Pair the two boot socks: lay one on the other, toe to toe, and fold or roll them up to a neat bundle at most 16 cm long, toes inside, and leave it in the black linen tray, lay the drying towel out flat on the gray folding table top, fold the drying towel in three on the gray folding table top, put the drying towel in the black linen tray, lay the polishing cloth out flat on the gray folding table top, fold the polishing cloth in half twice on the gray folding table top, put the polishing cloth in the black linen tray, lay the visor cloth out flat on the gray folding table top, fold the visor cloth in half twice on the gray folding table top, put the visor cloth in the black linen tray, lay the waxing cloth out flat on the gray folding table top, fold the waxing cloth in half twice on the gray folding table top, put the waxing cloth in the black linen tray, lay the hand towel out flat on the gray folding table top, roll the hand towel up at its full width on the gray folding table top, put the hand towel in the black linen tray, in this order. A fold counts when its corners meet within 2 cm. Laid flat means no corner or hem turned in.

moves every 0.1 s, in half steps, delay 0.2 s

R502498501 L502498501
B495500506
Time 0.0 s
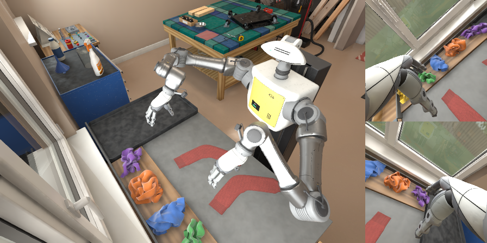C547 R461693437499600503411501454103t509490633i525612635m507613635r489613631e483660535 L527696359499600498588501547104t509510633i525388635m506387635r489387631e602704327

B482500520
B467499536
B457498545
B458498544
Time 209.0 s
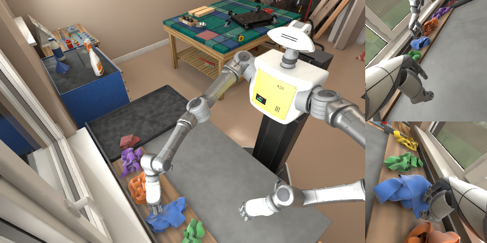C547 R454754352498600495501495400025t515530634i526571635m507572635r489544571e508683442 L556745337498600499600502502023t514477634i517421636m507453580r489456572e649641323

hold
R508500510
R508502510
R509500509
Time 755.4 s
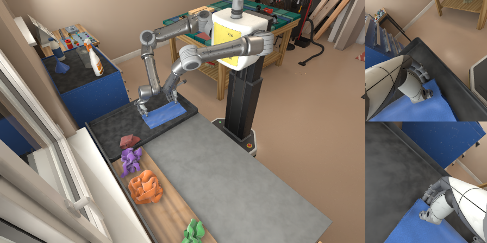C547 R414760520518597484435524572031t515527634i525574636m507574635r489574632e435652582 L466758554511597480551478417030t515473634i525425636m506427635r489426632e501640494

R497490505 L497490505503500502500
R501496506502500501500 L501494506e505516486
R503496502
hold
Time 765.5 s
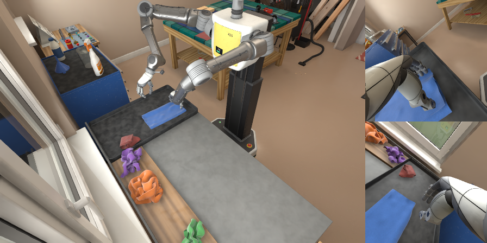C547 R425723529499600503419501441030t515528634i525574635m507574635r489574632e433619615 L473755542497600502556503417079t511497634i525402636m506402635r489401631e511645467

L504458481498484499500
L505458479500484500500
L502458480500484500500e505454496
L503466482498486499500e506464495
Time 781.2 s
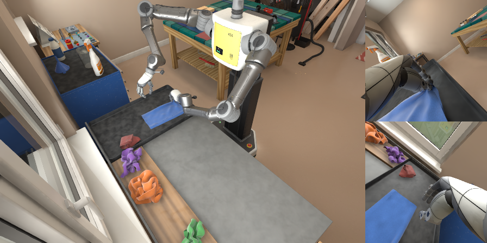C547 R425723529499600503419501441030t515528634i525574635m507574635r489574632e433619616 L468756555473588540547548426000t517457636i527446636m508441637r489449632e548703457

Lt503474490
Lt503474490
Lt503474490m498510496r500499500
L500496503t502483493i496506497m499505497r500495500
L498496506498500499500t499500497i498493500m499495498r500489500
L497494508497502498500t498512498i500485501m500487499r500478502
L498494506t498515499i499485500m500487500r500485500
L499492504497500498500i499487499m500491500
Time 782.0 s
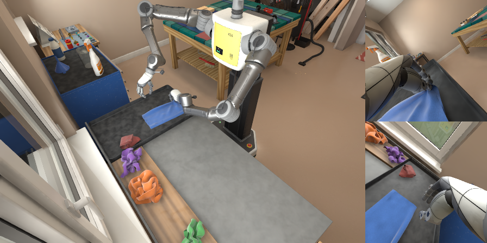C547 R425723529499600503419501441030t515528634i525574635m507574635r489574632e433619616 L468756555473588540548548426000t517457635i526444636m507441636r489444632e547702457

L500490503t499506500i499495499m500497500r500498498
L502490501496500499500t500501500
L502490501
L502492501498500499500
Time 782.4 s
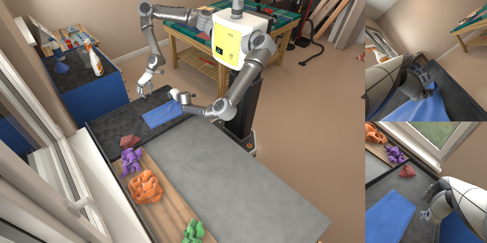C547 R425723529499600503419501441030t515528634i525574635m507574635r489574632e433619616 L467755556475589538548545425027t515471634i525428635m507428635r489429632e543698457

hold
hold
hold
L503488500495500497500
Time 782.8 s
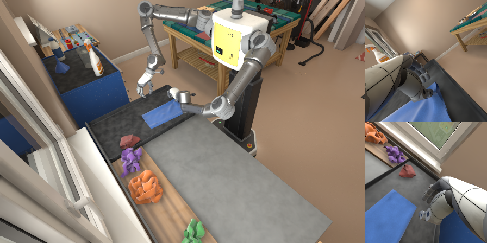C547 R425723529499600503419501441030t515528634i525574635m507574635r489574632e433619616 L467754556476590536549544424026t515471634i525428635m507428635r489428631e540695456

L501478498489498492500
L501468496482496490500
L502464490479494488500
L504466483479492488500e416344529
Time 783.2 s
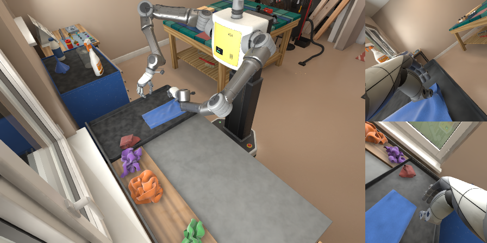C547 R425723529499600503419501441030t515528634i525574635m507574635r489574632e433619616 L467752556478592533550540423026t515471634i525428635m507428635r489428631e534686455

L507470480484492489500
L508470479488492489500e459396530
L508472474489490492500e470408525
L510474472489490492500
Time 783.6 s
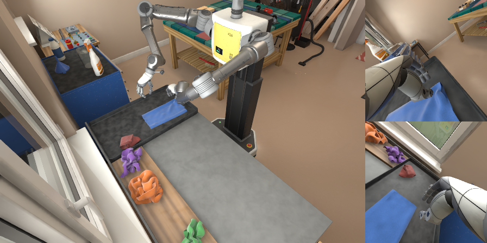C547 R425723529499600503419501441030t515528634i525574635m507574635r489574632e433619616 L467746553485597520557525422026t515471634i525428635m507428635r489428631e517655459

L513478470490490490500
L514478463489490492500
L519482459489490492500
L520484458489490492500
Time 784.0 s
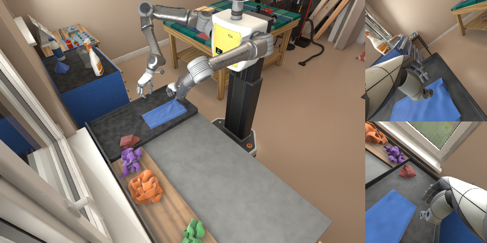C547 R425723529499600503419501441030t515528634i525574635m507574635r489574632e434620616 L469741547490599511564515425026t515471634i525428635m507428635r489428631e512637464

L518488457489490492500e498448513
L514492463490492493500
L511494474493494495500
L510498485
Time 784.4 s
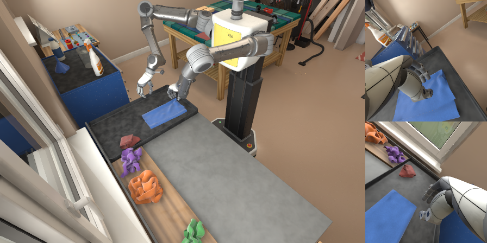C547 R425723529499600503419501441030t515528634i525574635m507574635r489574632e434619616 L472738538495600503571505429026t515471634i525428635m507428635r489428631e512624466

L505496493
hold
hold
hold
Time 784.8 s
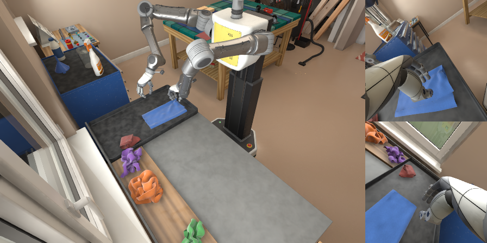C547 R425723529499600503419501441030t515528634i525574635m507574635r489574632e433619616 L474737534498600500573502431026t515471634i525428635m507428635r489428631e512621467

hold
L498500513500502500500t500502500i500498500m500498500r500498500
L494502525500504500500t499505500i500495500m500495500r500494500
L490508539500508500500t499508500i500491500m500492500r500491500
L487512550500510500500t498510500i500490500m500490500r500489500
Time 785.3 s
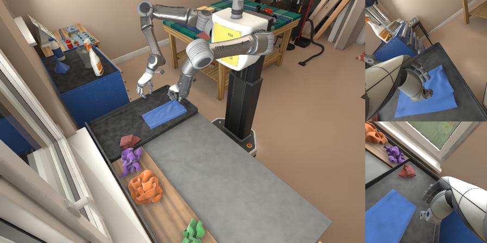C547 R425723529499600503419501441030t515528634i525574635m507574635r489574632e433619616 L473737535498600500572502431027t515471634i525428635m507427635r489428631e511621468

L489516551500510500500t498511500i500489500m500489500r500489500
L489518546500510500500t498511500i500489500m500489500r500489500
L493524541500510500500t498511500i500489500m500489500r500489500
L495526535502510501500t499509500i500492500m500492500r500492500
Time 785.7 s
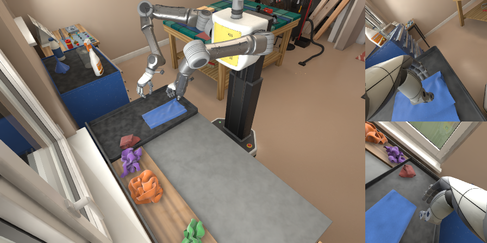C547 R425723529499600503419501441030t515528634i525574635m507574635r489574632e433619616 L470740545498600500568501426049t513481634i525416635m507416635r489416631e508625474

L496528529500508503500
L498532523500508503500
L499538519500508500500
L501542516500506500500
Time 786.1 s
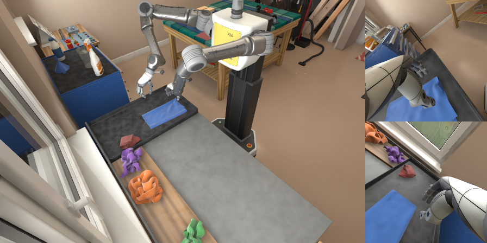C547 R425723529499600503419501441030t515528634i525574635m507574635r489574632e433619615 L468746552498600500562501422071t511493634i525405635m507405635r489405631e505633479

L500536510
L503528507502502501500
L503514502
hold
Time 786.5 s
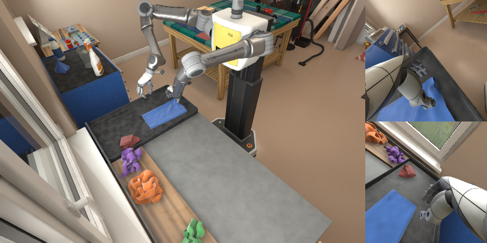C547 R425723529499600503419501441030t515528634i525574635m507574635r489574632e433619615 L468755556498600500559501419073t511494634i525405635m507405635r489404631e505643480

L503498500499500502500
hold
hold
hold
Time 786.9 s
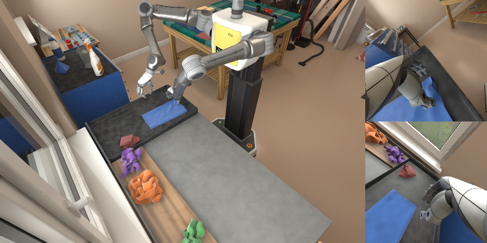C547 R425723529499600503419501441030t515528634i525574635m507574635r489574632e433619615 L468757556498600501558502419073t511494634i525405635m507405635r489404631e505646480

L506498495
L511500488
L515498486
L515498489
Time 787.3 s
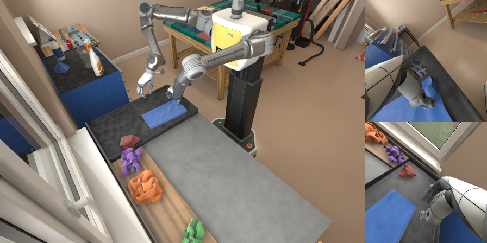C547 R425723529499600503419501441030t515528634i525574635m507574635r489574632e433619615 L468757556498600500558502419073t511494634i525405635m507405635r489404631e505645480

L512498489
L514498488e503500492
L512500486
L509502487
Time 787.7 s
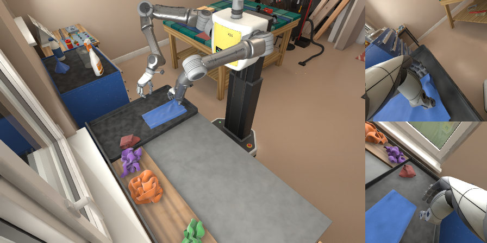C547 R425723529499600503419501441030t515528634i525574635m507574635r489574632e433619615 L470757553498600500558502419073t511494634i525405635m507405635r489404631e506645478

L509504487
L508502489
hold
hold
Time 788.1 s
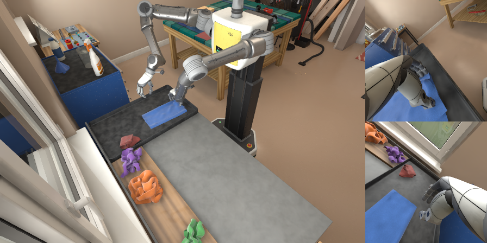C547 R425723529499600503419501441030t515528634i525574635m507574635r489574632e433619615 L472757550498600500558502419073t511494634i525405635m507405635r489404631e507645476

hold
L503500500
hold
L503502500
L503502500
